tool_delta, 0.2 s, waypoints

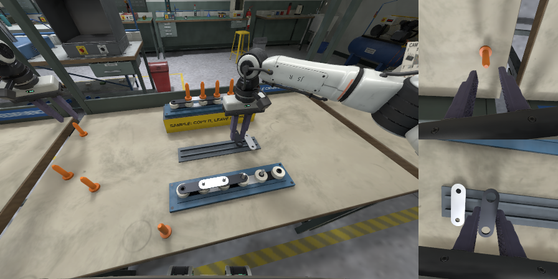R 109 382 384, 0 100 1, -98 0 -17, 28. L -579 349 460, -11 97 23, -90 0 -43, 38. Base. Camera 450, 0 72 69, 100 0 0

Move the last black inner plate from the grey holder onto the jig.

R510496485500501511489 L500500500 B500500500
